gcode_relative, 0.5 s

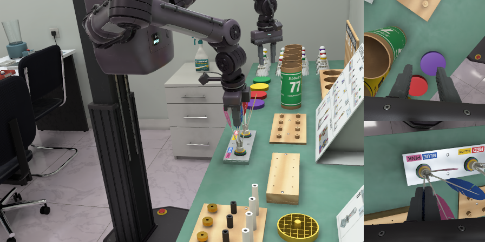R 431 -133 139, -3 20 -98, -12 97 21, 1. L 425 307 206, 0 0 -100, -81 -59 0, 36. Camera 771 -1191 618, -41 83 -38, 91 40 -11

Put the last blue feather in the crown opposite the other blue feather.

T1 G91 G1 X-0.5 Y1.2 Z-7.3 A0.0 B0.0 C0.0 S0.5
